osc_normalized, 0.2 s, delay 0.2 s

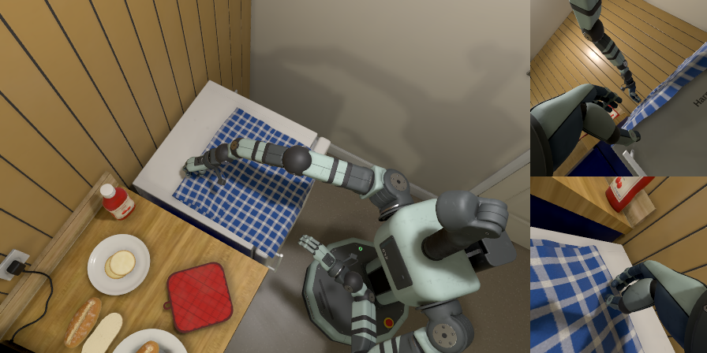R 635 -528 34, 12 -5 -99, 95 -30 13, 16, tips 13 27 103, 18 54 105, 4 58 105, -11 54 103. L 313 -171 21, 47 -69 -55, -32 45 -83, 57, tips 12 -4 104, 18 -74 105, 3 -74 105, -11 -74 102. Camera 608 90 1417, -15 -36 -92, -96 28 5

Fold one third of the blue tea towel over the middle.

[-0.229, -0.206, 0.017, 0.000, -0.188, -0.025, 0.71, 0.003, 0.024, 0.003, 0.000, -0.019, 0.000, 0.000, -0.026, -0.001, 0.000, -0.010, 0.000, -0.001, 0.001, 0.000, 0.000, 0.000, 0.000, -0.42, 0.000, 0.000, 0.000, 0.000, 0.000, 0.000, 0.000, 0.000, 0.000, 0.000, 0.000, 0.000]
